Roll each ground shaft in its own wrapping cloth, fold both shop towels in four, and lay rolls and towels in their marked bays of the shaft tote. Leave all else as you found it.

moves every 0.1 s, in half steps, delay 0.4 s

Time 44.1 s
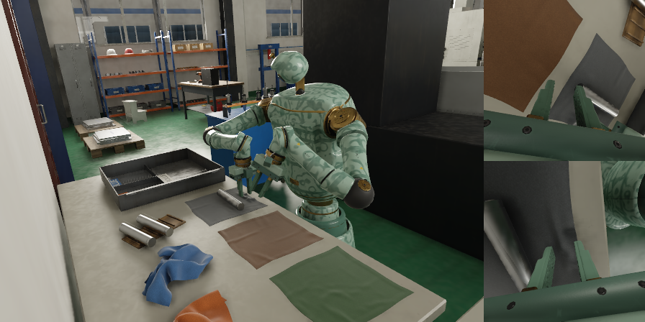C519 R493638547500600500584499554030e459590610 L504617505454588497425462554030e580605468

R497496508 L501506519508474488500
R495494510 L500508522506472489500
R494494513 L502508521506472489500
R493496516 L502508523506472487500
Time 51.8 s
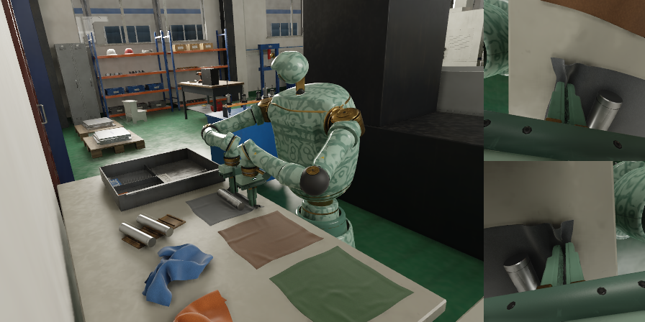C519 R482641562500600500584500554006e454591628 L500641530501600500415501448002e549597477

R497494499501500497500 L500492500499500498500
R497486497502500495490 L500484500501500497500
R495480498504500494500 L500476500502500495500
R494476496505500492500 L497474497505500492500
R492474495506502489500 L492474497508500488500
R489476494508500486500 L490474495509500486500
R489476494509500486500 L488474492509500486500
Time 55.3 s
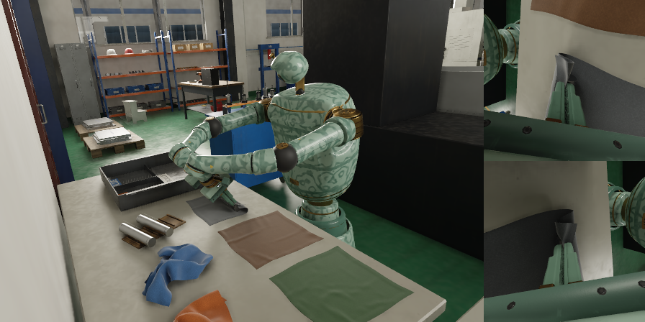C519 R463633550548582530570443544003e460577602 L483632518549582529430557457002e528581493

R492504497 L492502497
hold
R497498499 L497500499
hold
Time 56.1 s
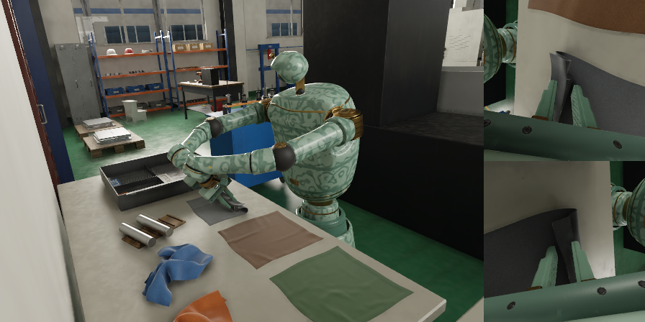C519 R462633549548582530570443544023e460577600 L481633518549582529430557457022e527581495

R497496499 L497496499
R494492496 L492492495
R491488493 L488486492e489502517
R488484492 L488484492e492504518
R487482494498500505500 L493482492496500506500
R490480497494500511500 L495478493494500513500
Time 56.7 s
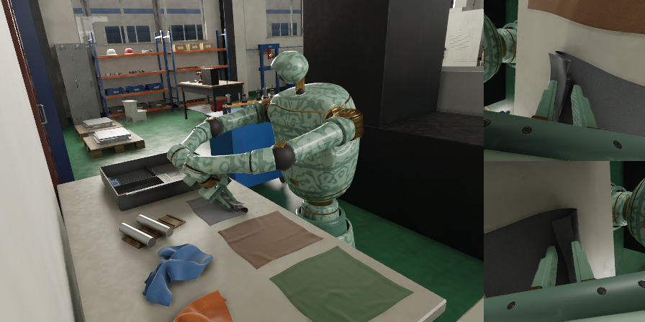C519 R461633549548582530570443544023e461577600 L481632518549582529430557457022e527581495

R492476501489500517500 L499476492491500516500e522488464
R493474503488500518500 L501476491489500517500e522482462
R491476505489500515500 L501476491491500516500e521484466
R491480505492500512500 L502478493492500514500
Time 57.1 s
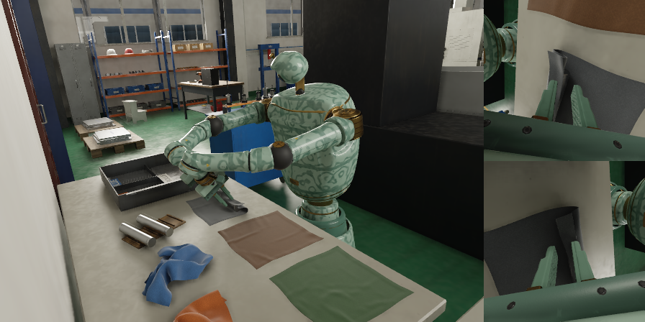C519 R459630548546584529571445545023e462574597 L478629516547584528429555456022e525581497

R495482504495500508500 L502482493494500511500
R500488504497500508500 L502488495496500506500
R499492503 L501494497499500503500
hold
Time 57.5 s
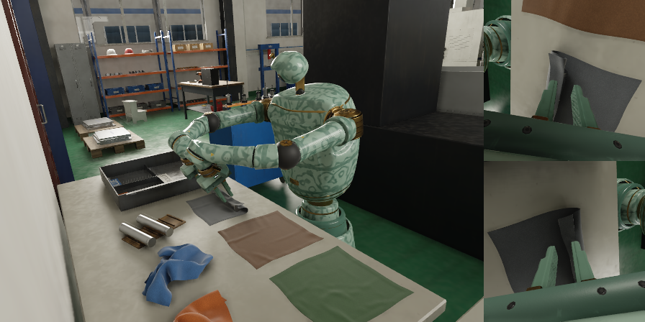C519 R457625548536591522576458549023e458572605 L478624514536590522423543453022e530578490

hold
hold
R497496503498500501538 L503498501497504503540
R494494507497500503500 L503496501497508508540
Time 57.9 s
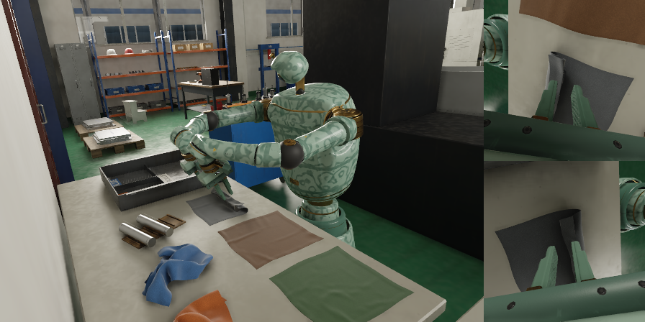C519 R456623549532593520578462550023e456570608 L478622513532592520421538452022e532577487

R491492510496500506500 L503494501494514513540
R487490511495500508500 L503492501493518516540
R483488513495500508500 L503490503492520518536
R483486513495500508500 L501490504493522520500
R485486512495500508500 L501490504493524520500
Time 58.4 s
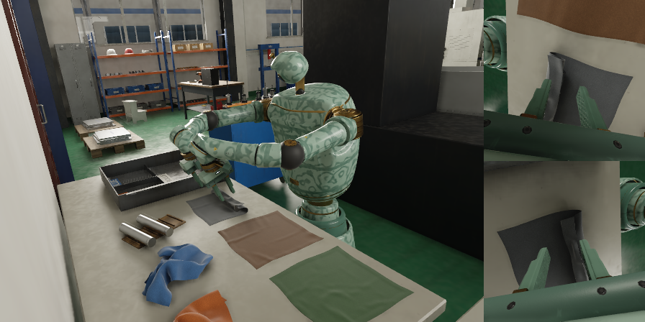C519 R455622549531593519579463550060e456570609 L478622513531593518419535453054e533577486

R484486515493500509500 L503492503491524521500
R486488514494500511500 L501494504491522521500
R487490511495500510500 L502494506493522520500
R487490511495500508500 L502496506491524521500
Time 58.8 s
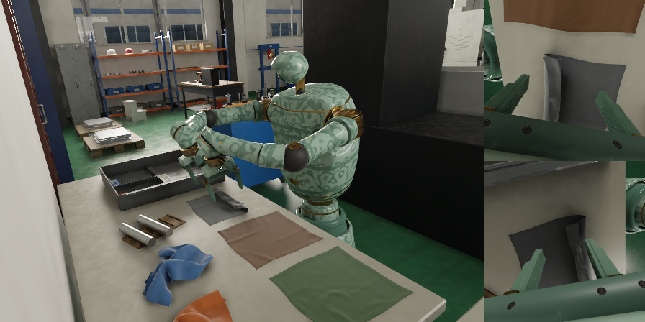C519 R452620552526595516581470551061e454569614 L479620513520598509409522464100e535579484

R487490511495500508500 L501498504490522519500
R490490512494500507500 L502498506487522516500e508524499
R492490512496500506500 L503500507483522513500
R492490512498500505500 L504500509482524514500e502506499
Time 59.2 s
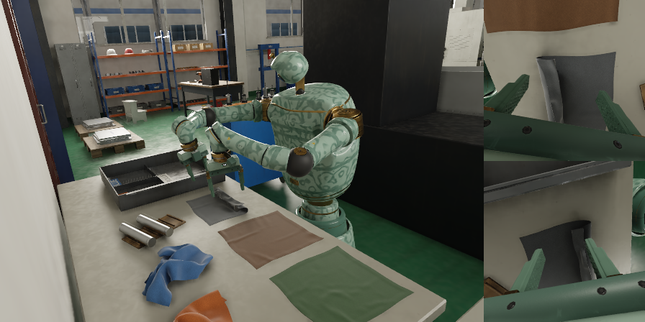C519 R449618554518598511582478552061e452568619 L479619514506600501402506479100e539583481

R490490512498500505500 L504500509482524514500e503496497
R490492512498500505500 L502498512482522514500
R490492512498500505500 L501500513483522511500
R490492512498500505500 L499500515483522511500
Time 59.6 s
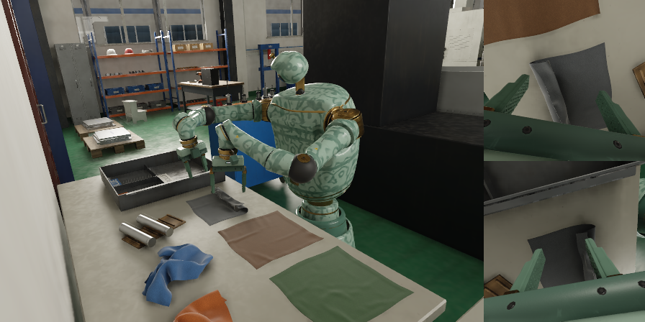C519 R446616557513599507583485553061e451567624 L479619515493599492400493496100e540587481

R492492512496500506500 L499500515482524514500
R494492511 L500500517482524514500e500508504
R494492511497500503500 L498500518482522514500e499500503
R493492509498500505500 L496500519482522514500e497504503
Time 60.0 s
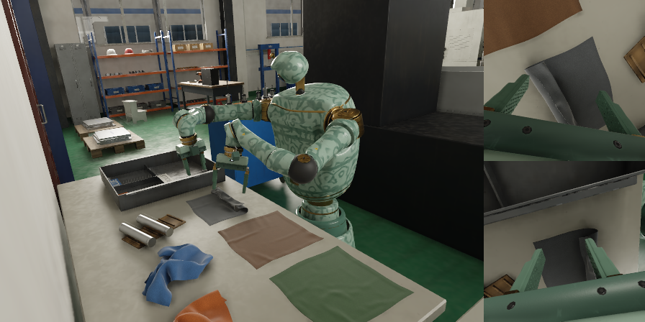C519 R444614559510599506584489553061e451566627 L480619517481596481402484514100e541588480

R493494509496500506500 L496500517482522514500e498516507
R495496508496500506500 L496502517481524512500
R496496506496500506500 L493500516483524511500
L491500516482522514500
